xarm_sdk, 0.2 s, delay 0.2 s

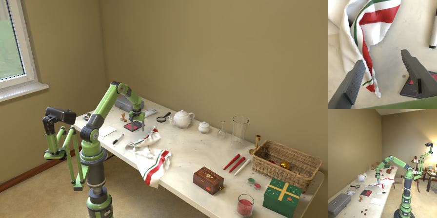R 238 428 106, 0 1 -100, -97 26 0, 70. Camera 363 -1301 1153, 3 89 -45, 100 -4 0
arm.set_servo_cartesian([237.5, 428.1, 105.7, -179.9, 0.4, -105.0])
arm.set_gripper_position(576)

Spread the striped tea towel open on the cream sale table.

arm.set_servo_cartesian([231.7, 407.7, 48.0, -179.7, 0.2, -111.0])
arm.set_gripper_position(314)
